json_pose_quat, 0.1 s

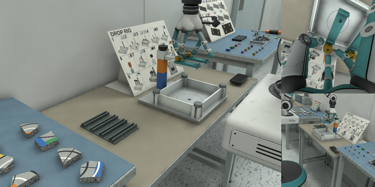R 489 -240 202, 0 0 -100, 56 83 0, 42, tips 0 -29 147, 112 -36 130, 17 24 147, -17 23 146, -111 -36 131. Base. Camera 36 642 471, 56 -71 -42, -79 -62 0
{"arm": {"position": [0.489, -0.240, 0.202], "rotation": [0.000, -0.290, -0.957, 0.001], "gripper": 0.042, "thumb": [0.000, -0.029, 0.147], "index": [0.112, -0.036, 0.130], "middle": [0.017, 0.024, 0.147], "ring": [-0.017, 0.023, 0.146], "little": [-0.111, -0.036, 0.131]}, "base": [0.000, 0.000, 0.000]}

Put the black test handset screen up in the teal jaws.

{"arm": {"position": [0.488, -0.240, 0.206], "index": [0.113, -0.036, 0.130], "ring": [-0.017, 0.024, 0.146], "little": [-0.112, -0.037, 0.130]}}
